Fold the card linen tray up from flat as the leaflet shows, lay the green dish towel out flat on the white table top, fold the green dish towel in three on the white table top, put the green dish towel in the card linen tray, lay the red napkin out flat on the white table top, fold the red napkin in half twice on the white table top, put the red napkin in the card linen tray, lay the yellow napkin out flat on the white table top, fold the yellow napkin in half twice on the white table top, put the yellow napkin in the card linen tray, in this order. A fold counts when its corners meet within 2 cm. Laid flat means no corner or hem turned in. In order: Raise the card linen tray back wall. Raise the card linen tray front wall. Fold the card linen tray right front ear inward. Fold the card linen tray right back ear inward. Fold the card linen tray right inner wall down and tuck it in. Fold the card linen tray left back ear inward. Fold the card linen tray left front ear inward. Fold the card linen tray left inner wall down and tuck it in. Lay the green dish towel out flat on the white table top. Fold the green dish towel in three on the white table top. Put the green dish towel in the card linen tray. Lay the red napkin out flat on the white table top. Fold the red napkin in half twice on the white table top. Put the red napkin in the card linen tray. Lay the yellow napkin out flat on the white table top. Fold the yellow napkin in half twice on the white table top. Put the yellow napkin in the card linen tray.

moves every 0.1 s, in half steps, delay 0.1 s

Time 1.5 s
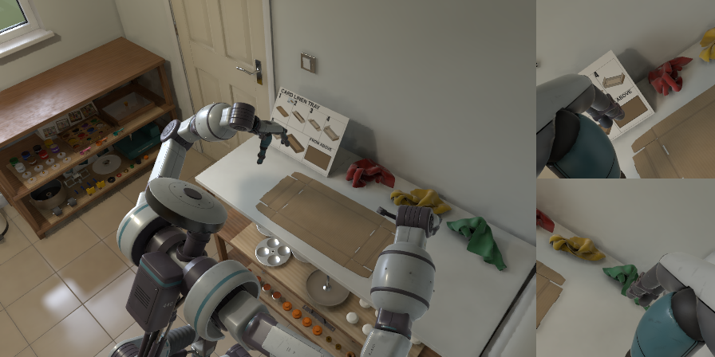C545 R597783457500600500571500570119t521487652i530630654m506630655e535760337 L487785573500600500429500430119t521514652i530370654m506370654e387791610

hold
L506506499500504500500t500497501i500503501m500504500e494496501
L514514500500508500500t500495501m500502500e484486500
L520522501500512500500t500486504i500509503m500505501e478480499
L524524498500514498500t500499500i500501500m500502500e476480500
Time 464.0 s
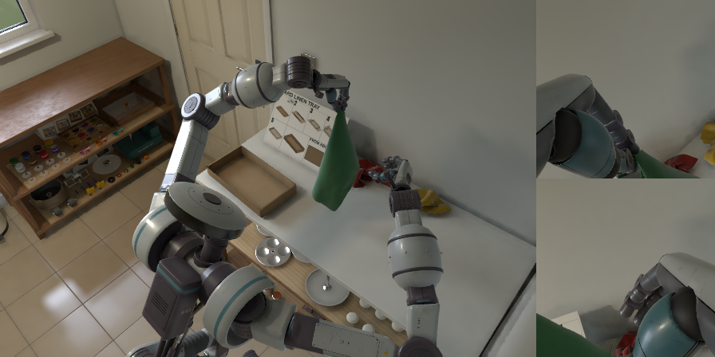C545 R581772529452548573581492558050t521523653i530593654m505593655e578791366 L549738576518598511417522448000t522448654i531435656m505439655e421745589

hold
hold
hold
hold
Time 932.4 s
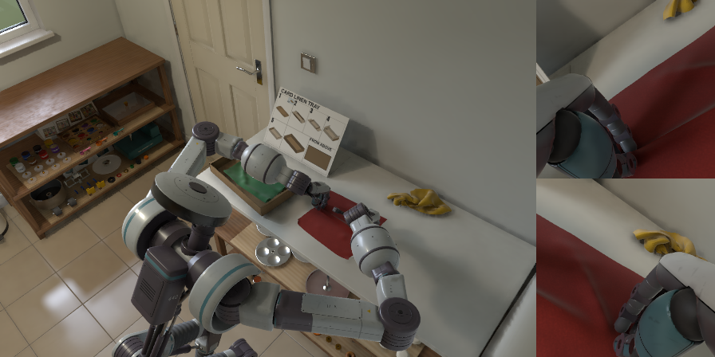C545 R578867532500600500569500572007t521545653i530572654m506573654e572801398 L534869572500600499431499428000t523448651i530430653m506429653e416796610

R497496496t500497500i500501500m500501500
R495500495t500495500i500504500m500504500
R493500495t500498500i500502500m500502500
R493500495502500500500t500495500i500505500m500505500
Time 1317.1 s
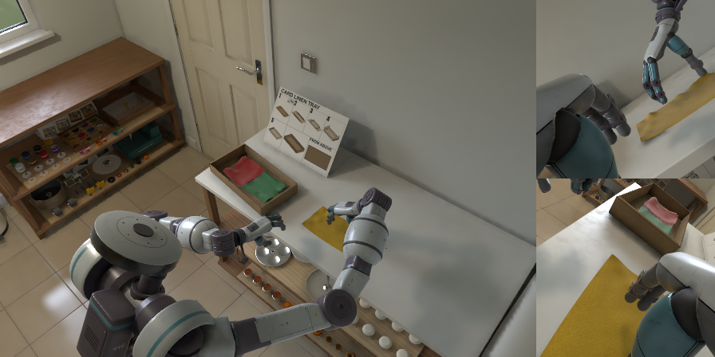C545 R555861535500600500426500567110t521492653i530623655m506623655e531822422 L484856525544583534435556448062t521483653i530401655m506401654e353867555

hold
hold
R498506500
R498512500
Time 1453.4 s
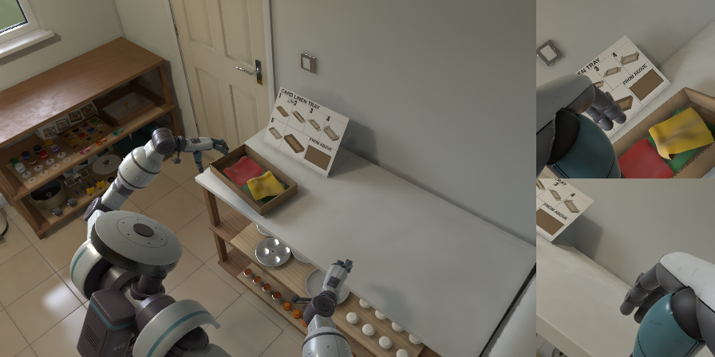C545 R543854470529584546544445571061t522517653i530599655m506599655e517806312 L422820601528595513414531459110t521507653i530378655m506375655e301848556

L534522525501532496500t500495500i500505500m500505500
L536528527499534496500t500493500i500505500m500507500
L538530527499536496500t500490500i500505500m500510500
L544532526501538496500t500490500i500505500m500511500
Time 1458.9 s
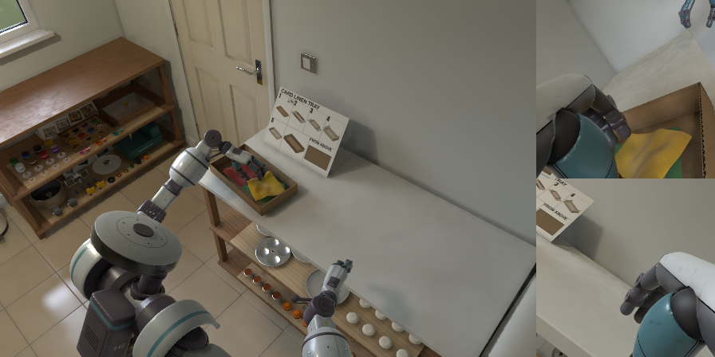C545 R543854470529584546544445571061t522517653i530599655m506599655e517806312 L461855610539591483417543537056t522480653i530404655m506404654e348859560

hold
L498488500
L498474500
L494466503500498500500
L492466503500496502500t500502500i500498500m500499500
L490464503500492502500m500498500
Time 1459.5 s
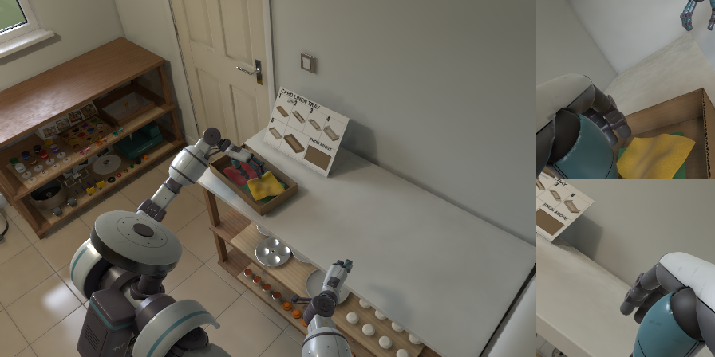C545 R543854470529584546544445571061t522517653i530599655m506599655e517806312 L461851610539591483417543537056t522480653i530404655m506404654e348858561

L492462503501488504500m500499500
L493464505501484504500t500503500i500497500m500497500
L493464505501484504500t500501500i500499500m500499500
L491470505500486502500t500503500i500497500m500497500
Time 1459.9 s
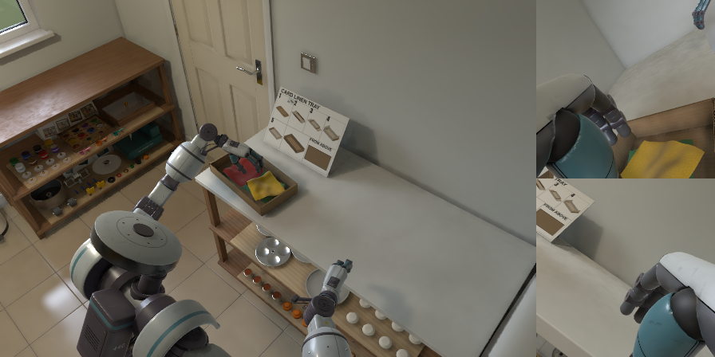C545 R543854470529584547544445571061t522517653i530599655m506599655e517806312 L459843611538592486414540530060t521482653i530402655m506402654e345855563

L491474505500488502500t500501500i500499500m500499500
L493480507500488502500t500503500i500497500m500497500
L495484505502490502500
L496492503
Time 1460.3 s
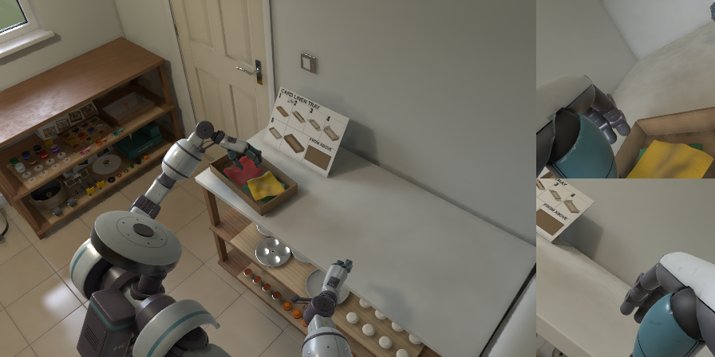C545 R543854470529584547544445571061t522517653i530599655m506599655e517806312 L457838612537592490410538522065t521484653i530400655m506399654e342853564

L498498502500498500500
hold
L500500500
L498498498500498500500t500502500i500499500m500499500
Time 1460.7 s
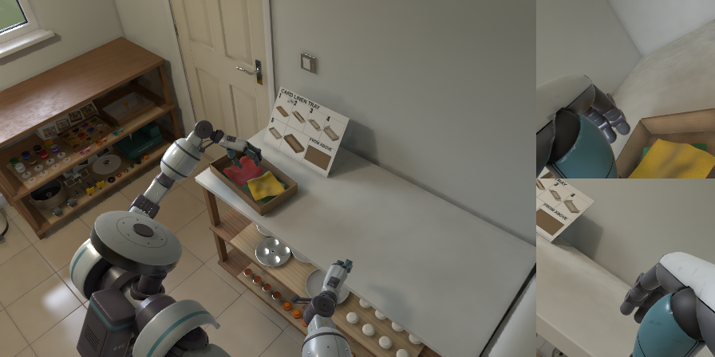C545 R543854470529584546544445571061t522517653i530599655m506599655e517806312 L457837613537593492410538520068t521486653i530398655m506398654e342853564

L485490496500492502500t500503500i500497500m500497500
L473480494500484502500t500501500i500499500m500499500
L462474492500478502500t500504500i500496500m500496500
L458474488500474502500t500502500i500498500m500498500
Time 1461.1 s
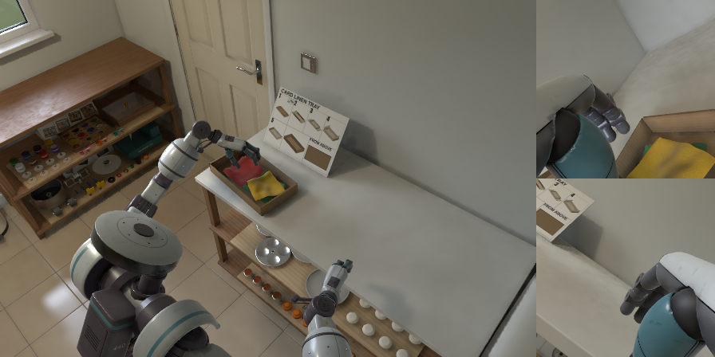C545 R543855470529584547544445571061t522517653i530599655m506599655e517806312 L454835612536593494408537514071t521488653i530396655m505396654e338853563

L453472485501470504500t500505500i500495500m500495500
L449470482501468504500t500502500i500499500m500499500
L444470478499466504500t500504500i500496500m500496500
L442468476498464502500t500502500i500498500m500498500
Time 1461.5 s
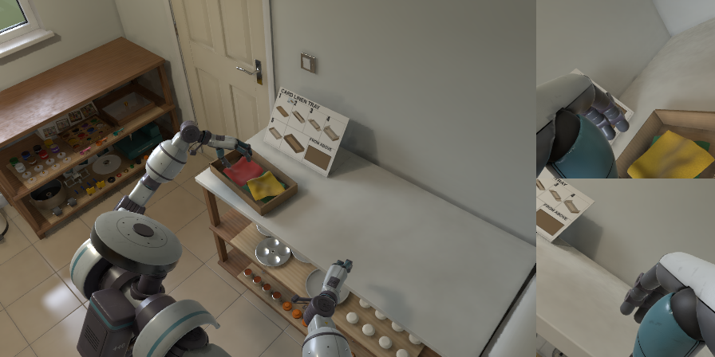C545 R543854470529584547544445571061t522517653i530599655m506599655e517806312 L444829610534594502406535495079t521492653i530392655m505392654e324852562

L441470475499464504500t500505500i500495500m500495500
L441474473499464504500t500502500i500498500m500498500
L443476472499466504500t500505500i500496500m500496500
L445480472499468504500t500502500i500498500
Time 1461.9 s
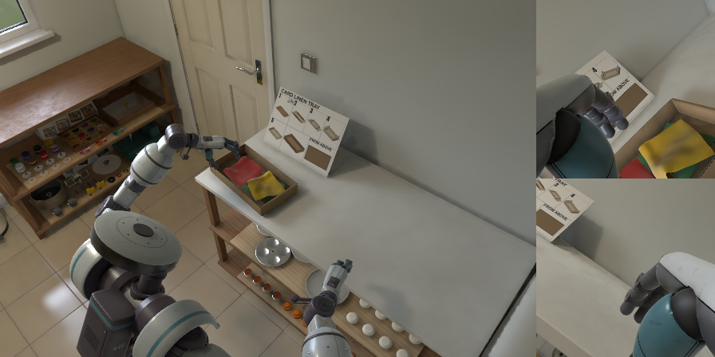C545 R543854470529584547544445571061t522517653i530599655m506599655e517806312 L432823605531595510410532470087t521495654i530388655m505388654e309849559

L451482471499470504500t500505500i500495500m500495500
L455486472498472502500t500502500i500498500m500498500
L460488476498476502500t500505500i500495500m500495500
L466490479498480502500t500507500i500493500m500493500
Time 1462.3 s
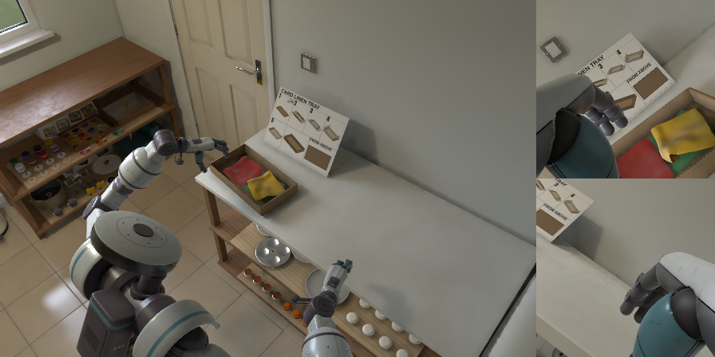C545 R543854470529584547544445571061t522517653i530599655m506599655e517806312 L421819599526595515419530451095t521500653i530384655m505384654e299845556

L480494487500488502500t501510500i500491500m500490500
Lt501510499i500490499m500489500
L500502500500500502500t500507499
Lt500504499
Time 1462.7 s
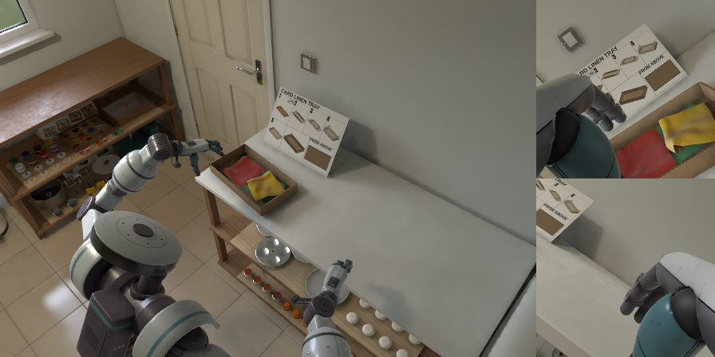C545 R543854470529584547544445571061t522517653i530599655m506599655e517806312 L417818597524595518424530443116t522510653i530374655m505374655e295844555

hold
Lt500497501i500503501m501502500
L507504507500508500500t500498501m501500500
L514508514500516498500t500495501i500503501m500501500
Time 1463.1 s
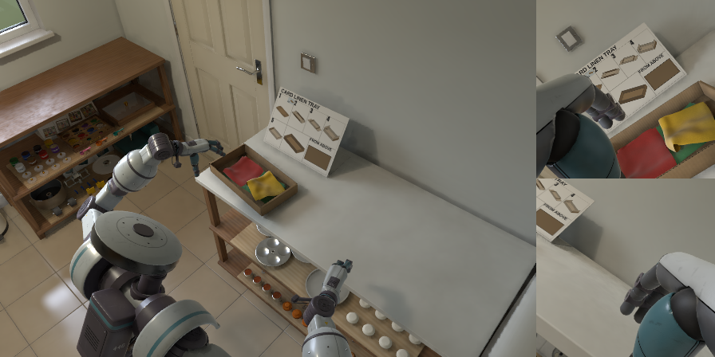C545 R543854470529584546544445571061t522517653i530599655m506599655e517806312 L417818597524596517423530443119t522512652i530372654m506371655e295844555

L521512519501522496500t500495501i500505500m500504500
L521512521501524496500t500494501i500506500m500507500
L523516521501526496500t500495500i500503499m500509500
L523518521501526496500t500494500i500504500m500505500
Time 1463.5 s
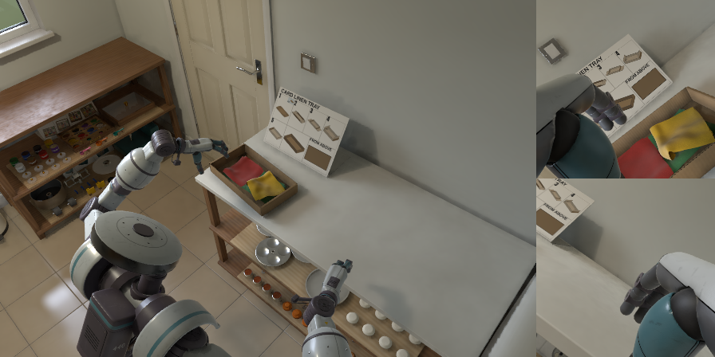C545 R543854470529584546544445571061t522517653i530599655m506599655e517806312 L421820600528595514416531457108t522506654i530379655m506376654e297846555

L530524522501530494500t499493500i500505500m500506500
L534526523501532494500t499491500i500507500m500506500
L536530525501534494500t500490500i500508500m500509500
L538532527503536493500t500490500i500509500m500510500
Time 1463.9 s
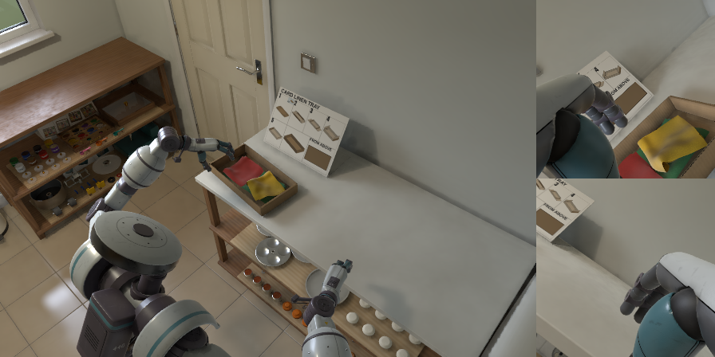C545 R543854470529584546544445571061t522517653i530599655m506599655e517806312 L428825605534594508409535476091t521497654i530386655m506384654e302849556

L540536526501536494500t500490500i500510500m500511500
L546538525501536492500t500491500i500511500m500511500
L554540524499536492500t500491500i500511500m500511500
L560544521499536492500t500491500i500511500m500511500
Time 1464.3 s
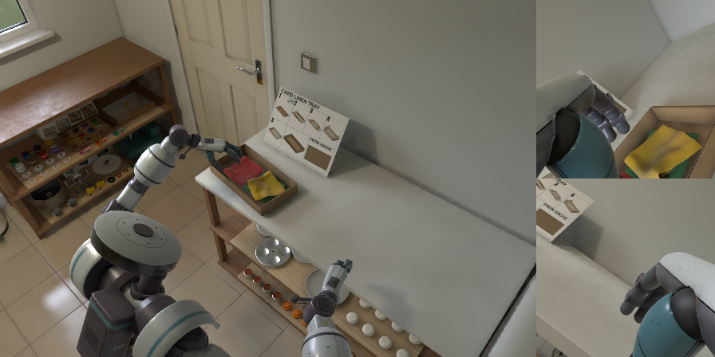C545 R543854470529584546544445571061t522517653i530599655m506599655e517806312 L437832609540592499408540501067t521485654i530398655m506398655e314853558

L559546515499534492500t500492500i500511500m500511500
L554548512499532492500t500491500i500505500m500505500
L544548508499530494500t500491500i500505500m500505500
L533548503499528494500t500492500i500505500m500505500
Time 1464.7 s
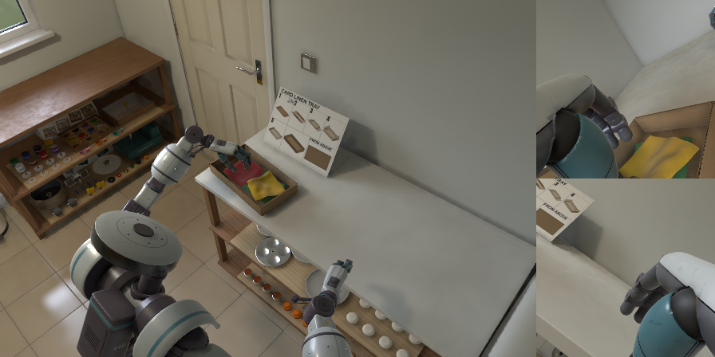C545 R543854470529584546544445571061t522517653i530599655m506599655e517806312 L449842612543589488414545523045t521475654i530409655m506409655e331857560

L520548501501520496500t500496500i500505500
L514550498502510498500t500497500i500505500m500505500
L508548497500504500500t500497499i500502500m500501500
L506544497t500499500m500501500
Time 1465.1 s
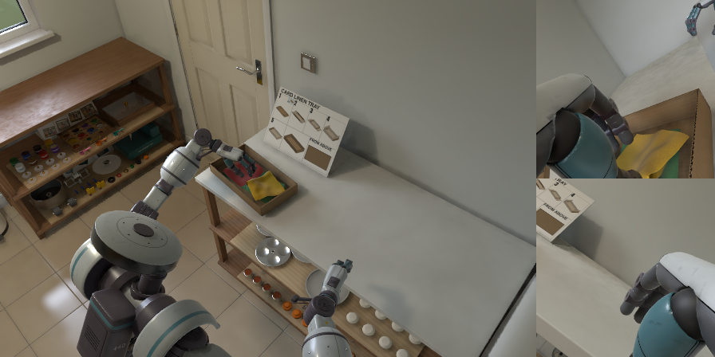C545 R543854470529584546544445571061t522517653i530599655m506599655e517806312 L453852612544588482418547533033t521469654i530415655m506415655e339859560

L504530499i500501500m500501500
Lt500501500
hold
hold
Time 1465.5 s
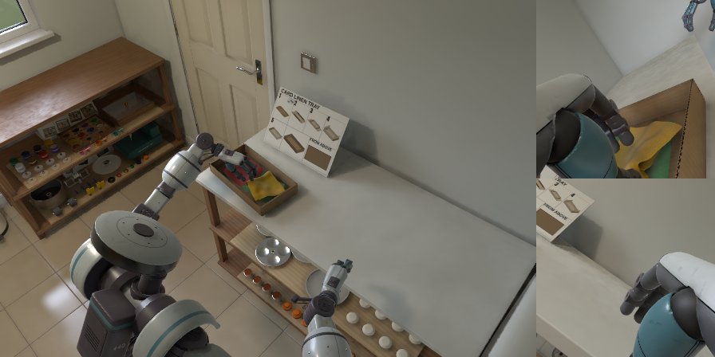C545 R543854470529584546544445571061t522517653i530599655m506599655e517806312 L454857612544588482419547533032t521468653i530416655m506416655e340862558

hold
L500504500
L502508500
L502510500
L504508499
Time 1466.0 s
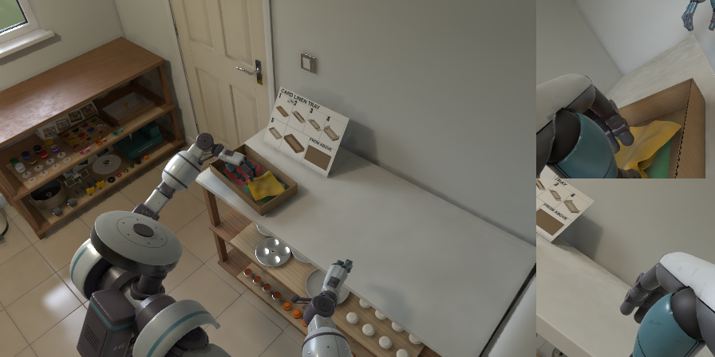C545 R543854470529584546544445571061t522517653i530599655m506599655e517806312 L454858611544588482418547533031t521468653i530417655m506416654e340862558

L506506499
L508506499
L510504497
L511504494
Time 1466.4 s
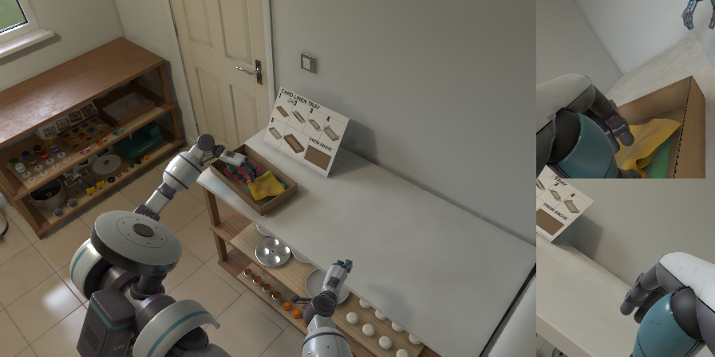C545 R543854470529584546544445571061t522517653i530599655m506599655e517806312 L455859611544588482418547533031t521468653i530417655m506416654e341862558

L511502494
L511502494
L509502495
L507504495
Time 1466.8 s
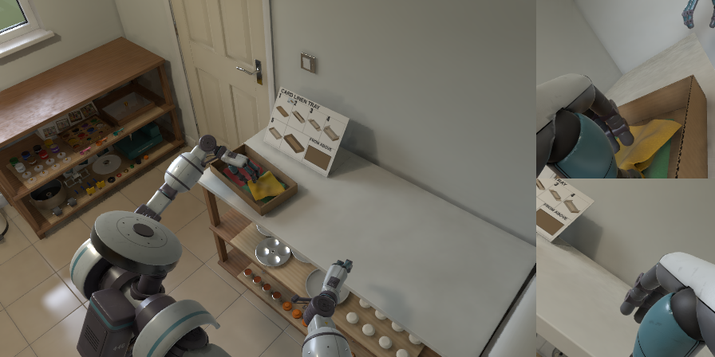C545 R543854470529584546544445571061t522517653i530599655m506599655e517806312 L457860610544588482418547533031t521468653i530417655m506416654e342863558

L508504497
L508502499
hold
hold
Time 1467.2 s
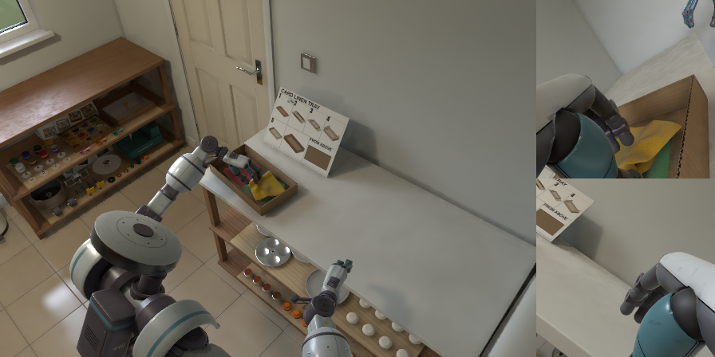C545 R543854470529584546544445571061t522517653i530599655m506599655e517806312 L459860610544588482418547533031t521468653i530417655m506416654e343863557

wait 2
L500502498
L501502496
L503504495
L503504495
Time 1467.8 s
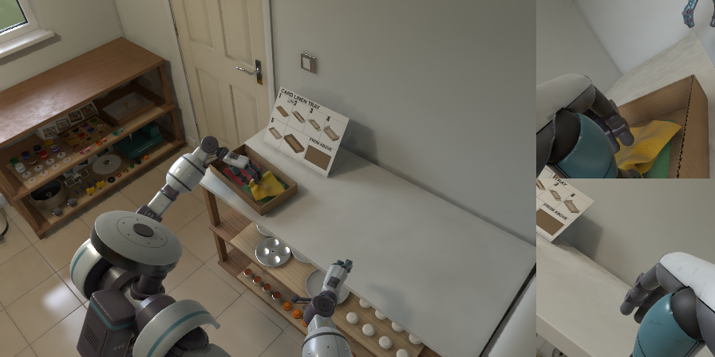C545 R543854470529584546544445571061t522517653i530599655m506599655e517806312 L459861609544588482418547533031t521468653i530417655m506416654e343864557

hold
L500504498
L500504500
L500504500
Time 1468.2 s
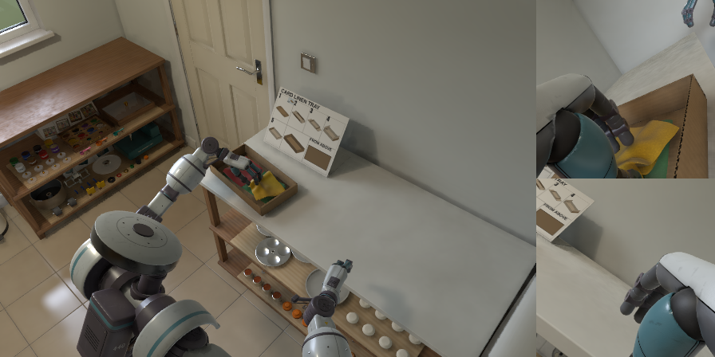C545 R543854470529584546544445571061t522517653i530599655m506599655e517806312 L459862608544588482418547533031t521468653i530417655m506416654e343864557

hold
L498502500
hold
hold
hold
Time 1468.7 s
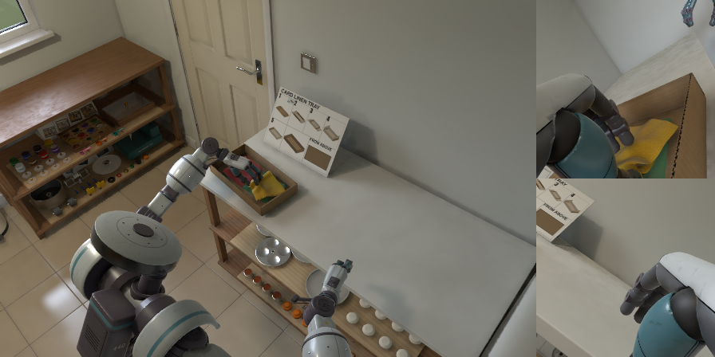C545 R543854470529584546544445571061t522517653i530599655m506599655e517806312 L459862609544588482418547533031t521468653i530417655m506416654e343864557

hold
L498500502
L497500505
L495500505
L495500505
L492500503
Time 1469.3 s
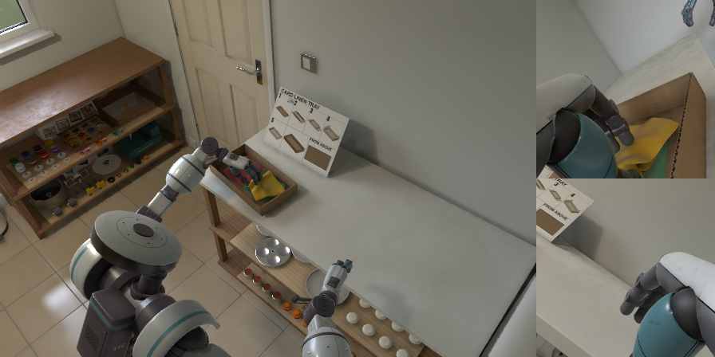C545 R543854470529584546544445571061t522517653i530599655m506599655e517806312 L458862609544588482418547533031t521468653i530417655m506416654e342864557

L493498505
L495500505
L495500505
L496500503
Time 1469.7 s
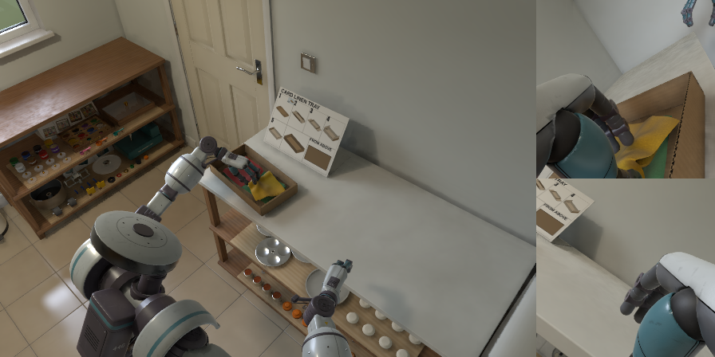C545 R543854470529584546544445571061t522517653i530599655m506599655e517806312 L457862610544588482418547533031t521468653i530417655m506416654e342864557

L496498503
hold
hold
hold
L502494498503504506500t500502500i500498500m500498500
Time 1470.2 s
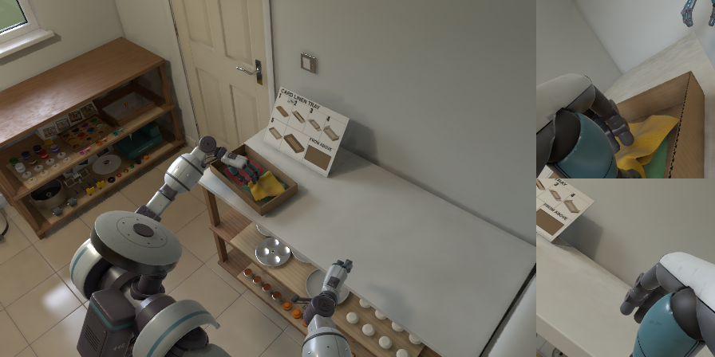C545 R543854470529584546544445571061t522517653i530599655m506599655e517806312 L456862611544588482418547533031t521468653i530417655m506416654e341864557

L504488497506510511500m500499500
L504482497508512515500t500504500i500495500m500496500
L503484495508514515500t500501500i500498500m500499500
L503488495509516517500t500504500i500496500m500496500
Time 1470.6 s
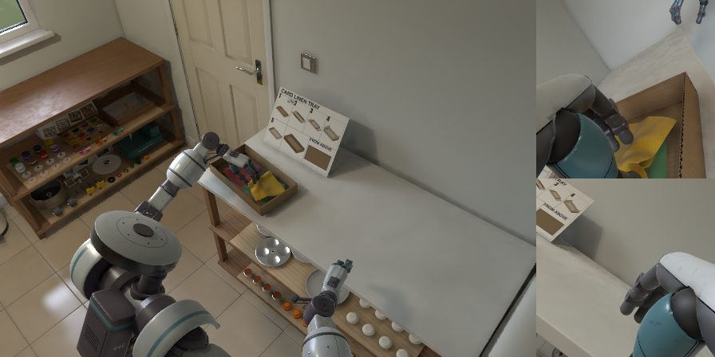C545 R543854470529584546544445571061t522517653i530599655m506599655e517806312 L457860610536592483417539540037t521471653i530413655m506413655e344860560

L503492493509518519500t500501500i500499500m500499500
L505496493513518520500t500504500i500496500m500496500
L505500491515518522500t500501500i500499500m500499500
L504500489517520522500t500504500i500496500m500496500
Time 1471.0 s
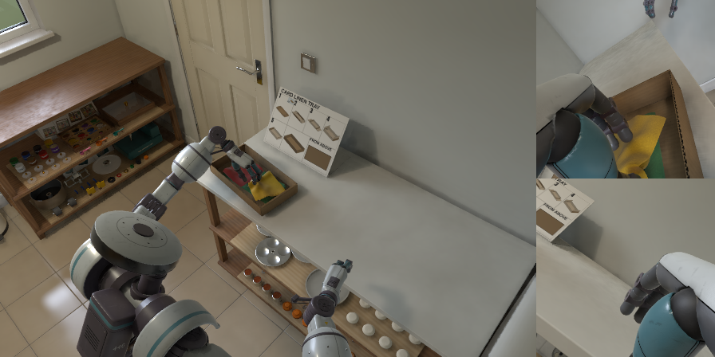C545 R543854470529584546544445571061t522517653i530599655m506599655e517806312 L457859609521597487419525553043t521473653i530410655m506410655e349853564

L506500489517520522500t500501500i500499500m500499500
L508502489515518520500t501504500i500496500m500496500
L508504487513516518500t501501500i500499500m500499500
L506506489513516516500t500504500i500496500m500496500
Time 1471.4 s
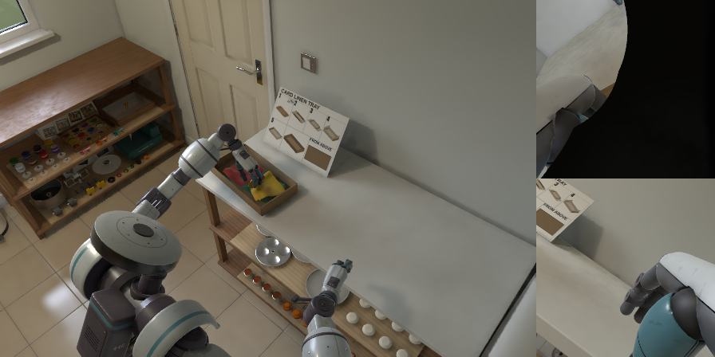C545 R543854470529584546544445571061t522517653i530599655m506599655e517806312 L457859607506600497425506566049t521476653i530407655m506407655e355847567

L506506489513514516500t500501500i500499500m500499500
L507508491512512514500t500505500i500496500m500496500
L507510491510512513500t500507500i500494500m500494500
L505508493507508509500t500509500i500492500m500492500
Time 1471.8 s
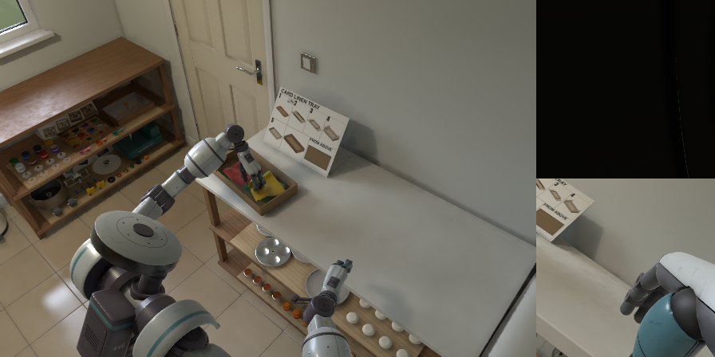C545 R543854470529584546544445571061t522517653i530599655m506599655e517806312 L458861605495600506432492573055t521480653i530404655m506404655e359843568

L504506497505502505500t500506500
L502508500505500505500
L502510500507500505500
L502510498507500505500
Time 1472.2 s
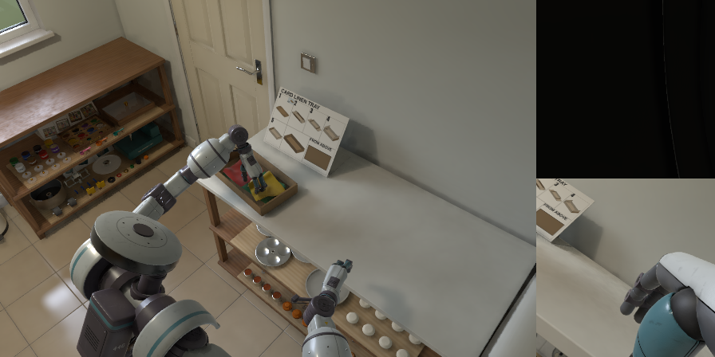C545 R543854470529584546544445571061t522517653i530599655m506599655e517806312 L459862605491599510434486574069t521487653i530397655m506397655e361842568

L501510496507500505500
L502508498505500505500
L500506498505500505500
L500504500
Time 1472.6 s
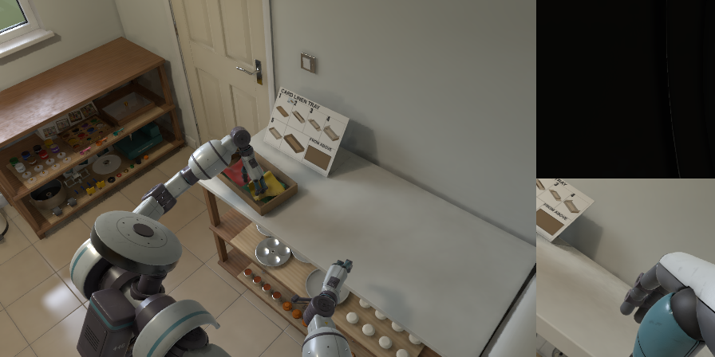C545 R543854470529584546544445571061t522517653i530599655m506599655e517806312 L459864605487598514435481573069t521487653i530397655m506397655e362842568

hold
L500502500
hold
Le494494503
Le483476511
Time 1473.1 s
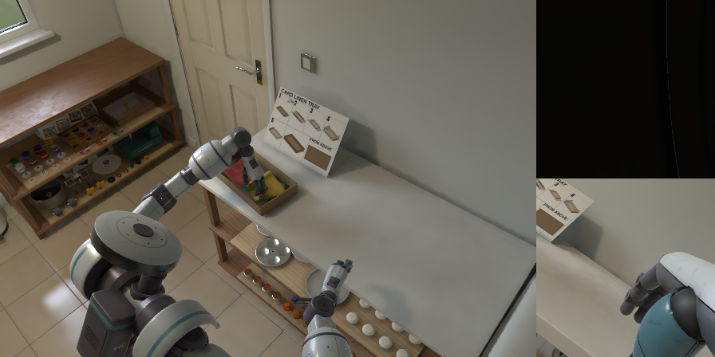C545 R543854470529584546544445571061t522517653i530599655m506599655e517806312 L459864605486598515435479573069t521487653i530397655m506397655e362842568

Le472458518
Le469450523
Le469448521
Le472446518
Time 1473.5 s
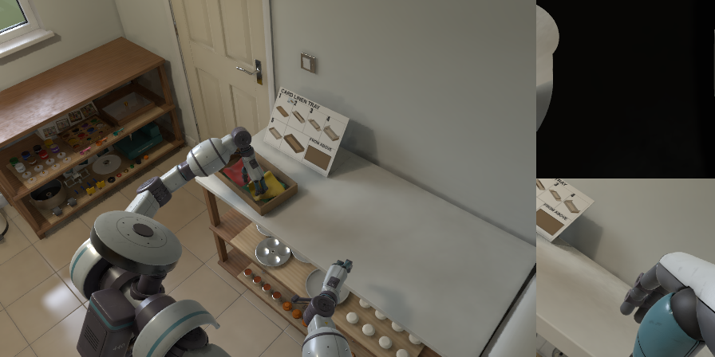C545 R543855470529584546544445571061t522517653i530599655m506599655e517806312 L459864604486598516435479573069t521487653i530397655m506397654e358835571

Le476444518
Li500500499e478444515
Le480444515
Le484444513
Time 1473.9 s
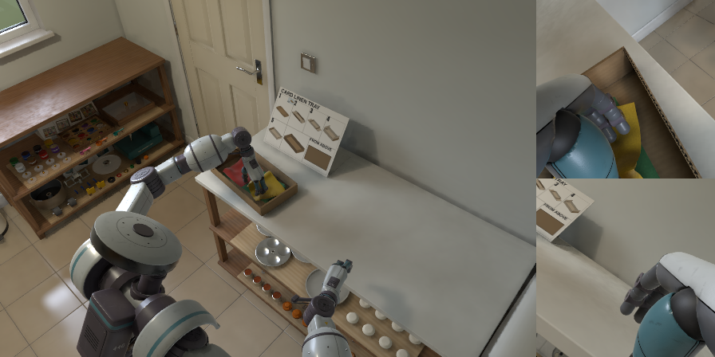C545 R543854470529584547544445571061t522517653i530599655m506599655e517806312 L459864605486598516435479573069t521487653i530397654m506397654e353824575

Le485446510
Li500500501m500499500e489444508
Le491446507
Le493446507
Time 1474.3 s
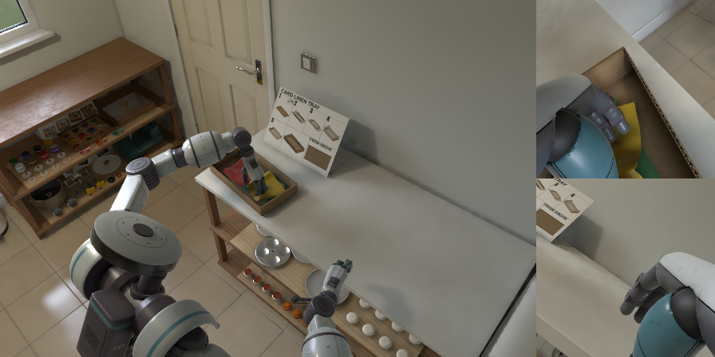C545 R543854470529584547544445571061t522517653i530599655m506599655e517806312 L459864605486598516435479573070t521487653i530397654m506397654e350812577

Le497446505
Le498446502
Le500446502
Le502448502
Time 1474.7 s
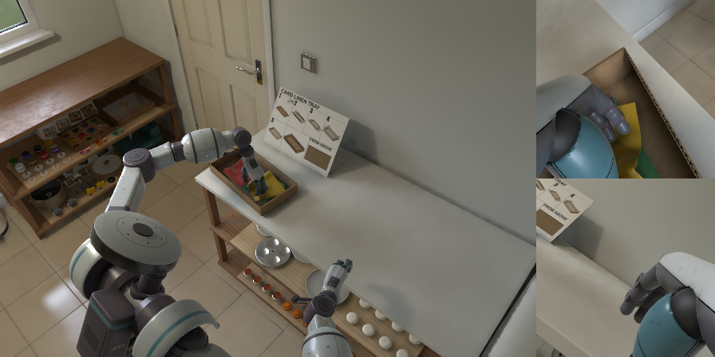C545 R543854470529584547544445571061t522517653i530599655m506599655e517806312 L459865605486598515435479573070t521487653i530397655m506397654e349801578

Le504446499
Le510446498
Le510446497
Le512446496
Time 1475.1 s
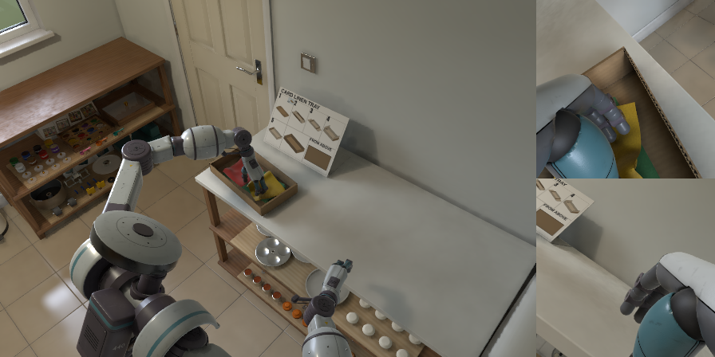C545 R543854470529584547544445571061t522517653i530599655m506599655e517806312 L459864605486598515435479573070t521487653i530397655m506397654e350790578

Le514448496
Re500502500 Le513450494
Lm500499501
hold
